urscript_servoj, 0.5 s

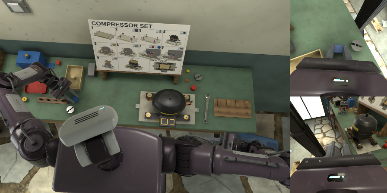R joints 22 110 -98 107 6 67 -157, 175 -368 190, 19 90 -40, 98 -21 0, 24. L joints 79 45 -141 66 -27 55 -172, 402 301 28, -31 -59 -74, -89 46 1, 27. Torso joints 883. Base. Camera -10 -103 1339, 32 2 -95, 5 -100 0
servoj([0.3764, 1.9177, -1.7032, 1.8618, 0.1106, 1.1683, -2.7478]) # right
rq_move(199) # right
servoj([1.3875, 0.7905, -2.4696, 1.1540, -0.4632, 0.9601, -3.0072]) # left
rq_move(193) # left
set_torso([0.883])
set_base([0.000, 0.000, 0.0000])

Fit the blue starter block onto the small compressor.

servoj([0.3759, 1.9225, -1.7021, 1.8654, 0.1100, 1.1697, -2.7480]) # right
servoj([1.4727, 0.8059, -2.5456, 1.2326, -0.4062, 0.9506, -2.9424]) # left
rq_move(255) # left
set_torso([0.882])
set_base([0.000, 0.000, -0.0001])
